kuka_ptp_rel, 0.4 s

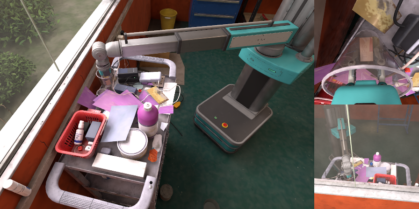R joints 26 231 256 0 -90 -107, 917 -429 820, 0 0 -100, -99 17 0, 25. Torso joints 515. Camera 1161 299 1505, -41 -48 -77, -78 62 2

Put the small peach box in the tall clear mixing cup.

GRIP(39.8)
